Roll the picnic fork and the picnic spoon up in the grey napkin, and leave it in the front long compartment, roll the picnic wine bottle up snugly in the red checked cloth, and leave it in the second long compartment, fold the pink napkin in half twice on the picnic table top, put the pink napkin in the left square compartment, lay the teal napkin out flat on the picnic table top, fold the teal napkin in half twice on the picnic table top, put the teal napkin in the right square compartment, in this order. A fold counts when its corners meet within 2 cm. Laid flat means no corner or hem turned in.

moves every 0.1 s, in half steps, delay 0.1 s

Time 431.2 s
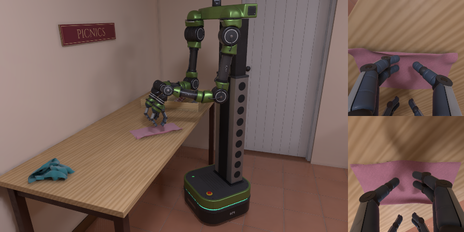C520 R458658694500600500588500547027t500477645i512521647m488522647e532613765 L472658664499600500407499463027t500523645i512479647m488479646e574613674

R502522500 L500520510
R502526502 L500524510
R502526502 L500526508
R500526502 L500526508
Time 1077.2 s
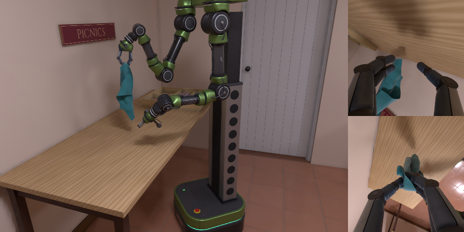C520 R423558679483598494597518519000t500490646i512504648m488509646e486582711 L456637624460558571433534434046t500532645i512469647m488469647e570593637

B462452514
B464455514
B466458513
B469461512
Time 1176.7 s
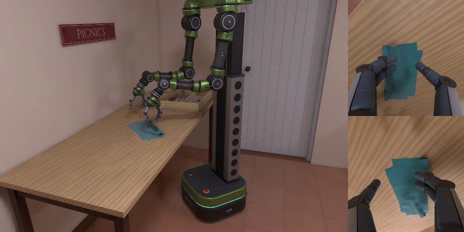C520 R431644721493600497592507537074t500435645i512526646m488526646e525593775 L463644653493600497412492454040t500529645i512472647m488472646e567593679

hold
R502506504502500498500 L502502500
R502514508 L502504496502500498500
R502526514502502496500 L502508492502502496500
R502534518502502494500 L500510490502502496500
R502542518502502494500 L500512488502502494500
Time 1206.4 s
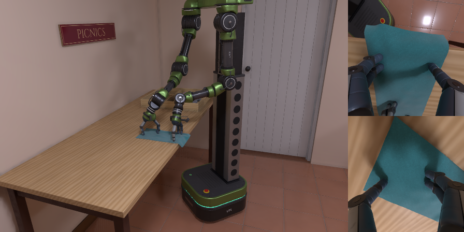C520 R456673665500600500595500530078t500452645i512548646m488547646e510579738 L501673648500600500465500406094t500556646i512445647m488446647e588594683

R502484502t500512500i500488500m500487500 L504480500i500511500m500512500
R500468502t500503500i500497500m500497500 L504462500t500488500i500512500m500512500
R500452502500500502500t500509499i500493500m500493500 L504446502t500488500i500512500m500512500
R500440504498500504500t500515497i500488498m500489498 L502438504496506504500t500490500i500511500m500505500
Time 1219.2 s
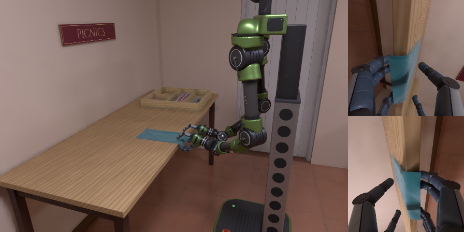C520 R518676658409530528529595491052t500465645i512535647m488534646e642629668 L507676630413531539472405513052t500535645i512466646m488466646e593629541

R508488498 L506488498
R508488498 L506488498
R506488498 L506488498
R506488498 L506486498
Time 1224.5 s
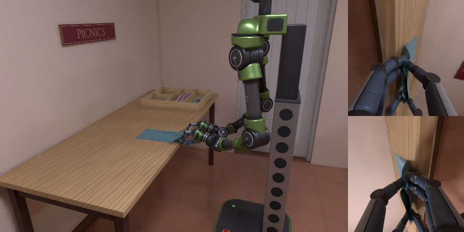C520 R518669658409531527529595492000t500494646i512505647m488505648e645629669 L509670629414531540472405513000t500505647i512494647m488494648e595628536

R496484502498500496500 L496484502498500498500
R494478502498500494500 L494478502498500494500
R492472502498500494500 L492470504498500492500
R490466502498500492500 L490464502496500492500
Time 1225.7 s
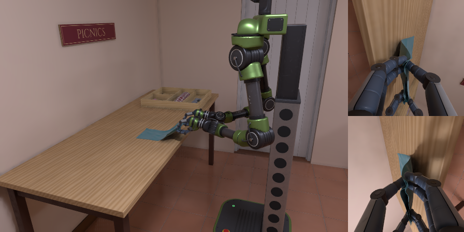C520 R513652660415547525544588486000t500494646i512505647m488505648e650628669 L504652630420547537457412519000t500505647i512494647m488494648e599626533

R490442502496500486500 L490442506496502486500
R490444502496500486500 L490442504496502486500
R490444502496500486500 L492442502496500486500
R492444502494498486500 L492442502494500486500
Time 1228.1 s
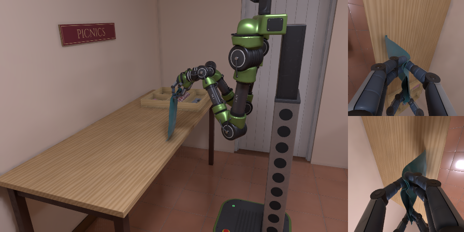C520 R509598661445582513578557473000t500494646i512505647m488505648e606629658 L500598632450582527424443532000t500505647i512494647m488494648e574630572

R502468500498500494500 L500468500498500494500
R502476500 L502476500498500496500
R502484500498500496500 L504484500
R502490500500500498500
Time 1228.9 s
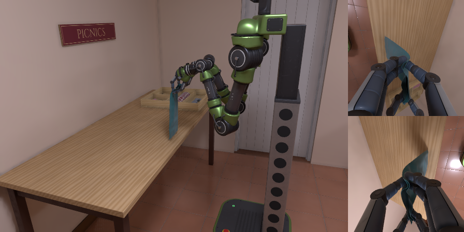C520 R509592661448585512580553472000t500494646i512505647m488505648e598627657 L499592632453584525422447532000t500505647i512494647m488494648e568628578

hold
hold
hold
hold
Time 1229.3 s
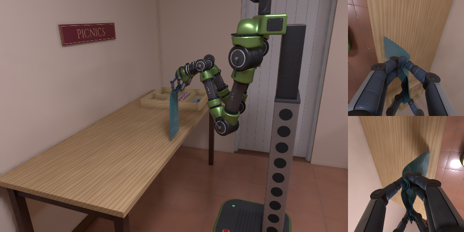C520 R509592661448585512580553472000t500494646i512505647m488505648e598627657 L499592632453584525422447532000t500505647i512494647m488494648e568628578

hold
hold
hold
hold
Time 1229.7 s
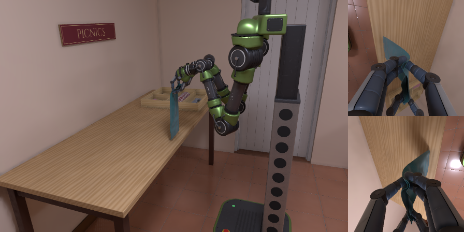C520 R509592661448585512580553472000t500494646i512505647m488505648e598627657 L499592632453584525422447532000t500505647i512494647m488494648e568628578

hold
hold
hold
hold
hold
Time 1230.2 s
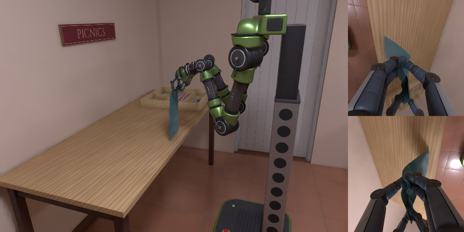C520 R509592661448585512580553472000t500494646i512505647m488505648e598627657 L499592632453584525422447532000t500505647i512494647m488494648e569628578

hold
hold
hold
hold
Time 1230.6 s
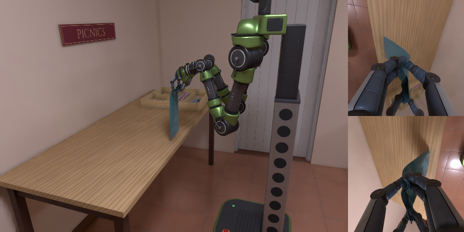C520 R509592661448585512580553472000t500494646i512505647m488505648e598627657 L499592632453584525422447532000t500505647i512494647m488494648e569628578

hold
R502504500 L502502498
R502508500 L500508500
R502516500 L496514500500500498500
R500520502 L494516502
R494524502 L490518502
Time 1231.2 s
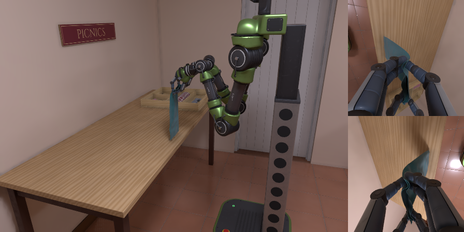C520 R509594661448585512580553472000t500494646i512505647m488505648e601628657 L499594632453585525422447533000t500505647i512494647m488494648e569628577

R488524504 L484520504
R478524508 L478522506500498498500
R472522510 L472522508
R464520512500500498500 L468522510
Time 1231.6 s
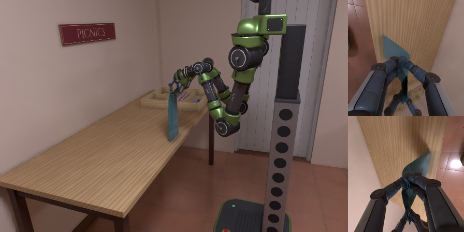C520 R506598663448585512580553472000t500494646i512505647m488505648e602628658 L496597633454585525421448532000t500505647i512494647m488494648e569628576

R462520514 L464522512500500498500
R464522514 L464524510
R468524514 L466526510
R470526512498500500500 L470528510
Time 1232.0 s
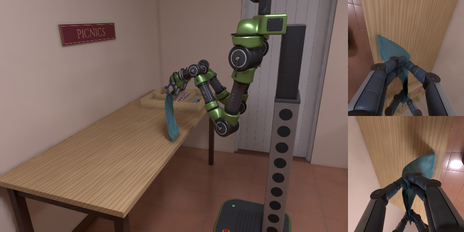C520 R500602665449585512581552472000t500494646i512505647m488505648e600628659 L490602635455586525420449532000t500505647i512494647m488494648e568628576

R472528510 L470528510500500500500
R472530510 L470530510
R470530512500500498500 L470528512
R470532512 L470530512500500500500
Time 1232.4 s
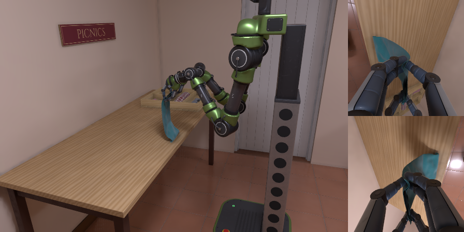C520 R495607667450586511581551472000t500494646i512505647m488505648e600628660 L484607637455586525420449532000t500505647i512494647m488494648e567628575

R468530512 L470530512
R470532510 L470530512500500498500
R470532510 L470532512
R472532510 L470532512
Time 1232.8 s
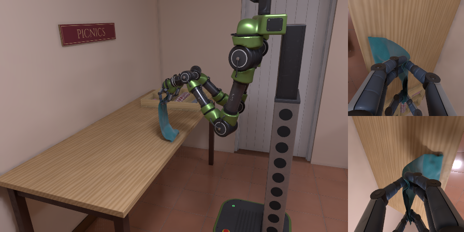C520 R489613669451586511582550472000t500494646i512505647m488505648e599627660 L479612639456587524420450532000t500505647i512494647m488494648e566628576

R472532510 L470534510
R472532510 L472532508
R472532510 L472530508
R474532510 L472528508
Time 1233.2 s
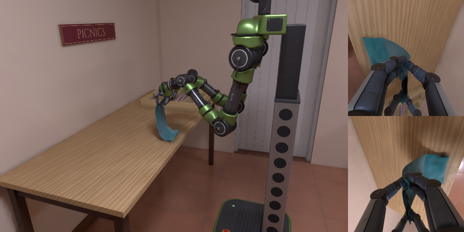C520 R484618671450586511582551472000t500494646i512505647m488505648e598627661 L474618641457587524419451533000t500505647i512494647m488494648e565628576

R474530510 L472530510
R472532510 L472530510
R472532510 L472532510
R472532510 L472532510
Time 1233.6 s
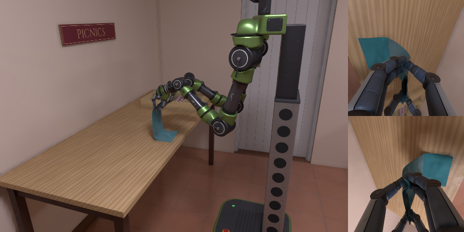C520 R479624673450586511582551472000t500494646i512505647m488505648e596627661 L469623643457587524419451533000t500505647i512494647m488494648e564627576

R472532510 L472530512
R472530510 L472530512
R472530512 L474530512
R472530512 L472530510
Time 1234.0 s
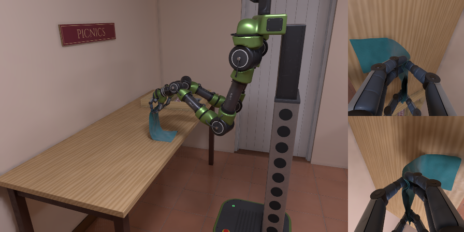C520 R474630675451586511582550472000t500494646i512505647m488505648e595626662 L464628645457587524419450532000t500505647i512494647m488494648e562627577

R472530510 L472528510
R474528510 L474526508
R476526510 L476524506
R480522508 L480520506
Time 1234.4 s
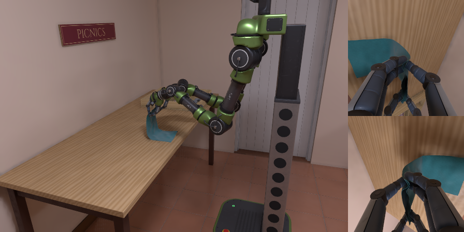C520 R469635677450586511582551472000t500494646i512505647m488505648e592625663 L459633647457587524419450533000t500505647i512494647m488494648e560626578

R482518506 L484516506
R486512504 L488512504
R490508504 L492510502
L496506502
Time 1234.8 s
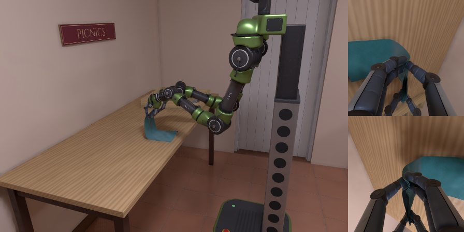C520 R466638678450586511582551472000t500494646i512505647m488505648e590624663 L456636648456587524420450532000t500505647i512494647m488494648e559626579

hold
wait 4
R504498498
hold
hold
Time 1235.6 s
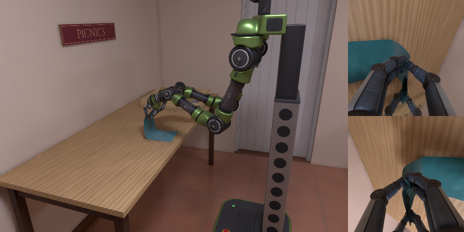C520 R465638678450586511582551472000t500494646i512505647m488505648e590624663 L455637648456587525420450532000t500505647i512494647m488494648e559625579

L502498498
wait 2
R506498498 L504498498
R510498496 L510500498
R518500494 L516500496
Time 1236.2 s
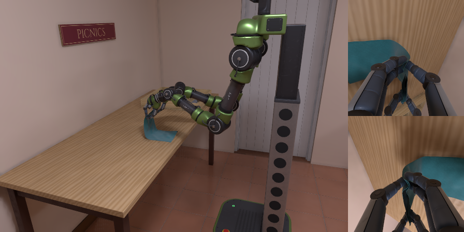C520 R466638678450586511582551472000t500494646i512505647m488505648e591625663 L455637648456587525420450532000t500505647i512494647m488494648e559626579

R524502492 L524502494
R528504490 L530502494
R532504490 L534506492
R536506490 L536508492
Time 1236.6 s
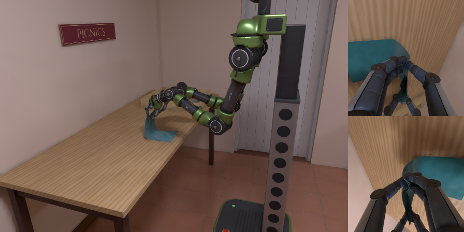C520 R469639676450586511581551472000t500494646i512505647m488505648e595626662 L459638647456587525420450532000t500505647i512494647m488494648e562627577

R536508490 L536510490500500502500
R536510490 L536512490
R534512490502500500500 L534514488
R534514488 L534516488
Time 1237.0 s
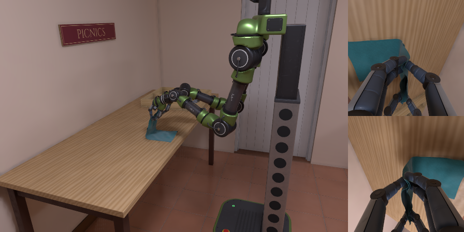C520 R475640675450586511581551472000t500494646i512505647m488505648e600628662 L465640646456586525420450532000t500505647i512494647m488494648e567628573

R532516488 L532518488500502502500
R530520488 L532520490
R530522490502500502500 L530520490502500502500
R530522490 L530524490502500502500
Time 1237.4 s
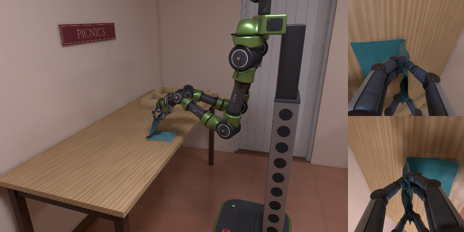C520 R480643673450586512581551472000t500494646i512505647m488505648e606629661 L470643644455586525421449533000t500505647i512494647m488494648e572630570

R530522490502500504500 L530524490
R528524488 L528526490502500504500
R526526488502500504500 L526526492502500504500
R526528488502502504500 L524528492502500504500
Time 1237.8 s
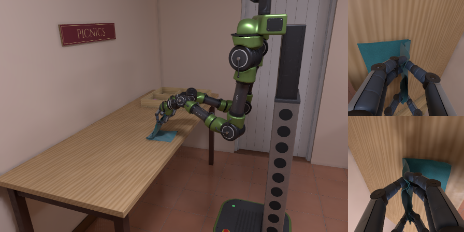C520 R484647671449585513580553473000t500494646i512505647m488505648e612630661 L474647642454585526421447532000t500505647i512494647m488494648e577631566

R524528490502502504500 L524530490502502504500
R524528492502500504500 L524530492
R524528492502500504500 L526528492502500504500
R526528492502500504500 L526528494502500504500
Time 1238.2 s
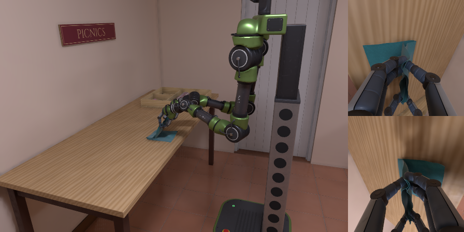C520 R488652670447583514579555473000t500494646i512505647m488505648e617631661 L478652641452584527423445532000t500505647i512494647m488494648e581631562

R524528492 L524528492502500504500
R522526494502500504500 L520526492502500504500
R518522494 L516522494
R514516494 L512518494
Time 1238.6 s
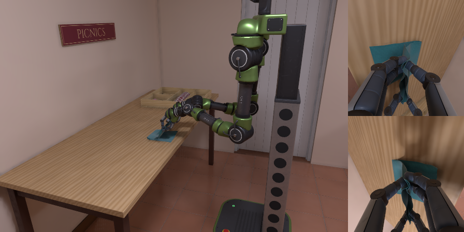C520 R492657668445582515578557474000t500494646i512505647m488505648e622631661 L481657640450582528424443531000t500505647i512494647m488494648e584631559

R510512496500500502500 L510512496
L506506496500500502500
R504502498
hold
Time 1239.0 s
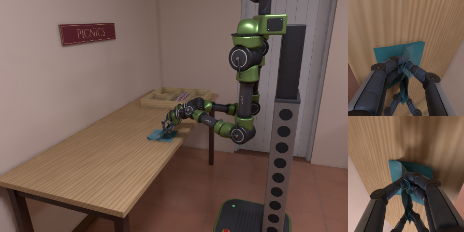C520 R493659668444582515577558474000t500494646i512505647m488505648e624631661 L483659639450582528424443531000t500505647i512494647m488494648e585631558

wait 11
L502500500
R504502498 L504502498
R506508498 L506506498
R510512496500500502500 L510512496
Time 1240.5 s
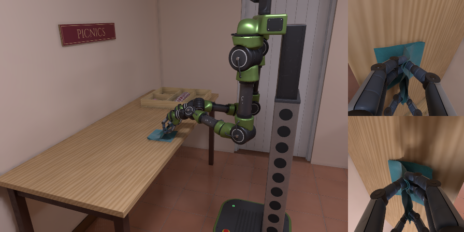C520 R493659668444582515577558474000t500494646i512505647m488505648e624631661 L483659639449582528424442531000t500505647i512494647m488494648e586631557

R512516496 L512514494502500502500
R514518494500498502500 L514516492
R514520496500498502500 L514516492
R512518496 L514518494500498502500
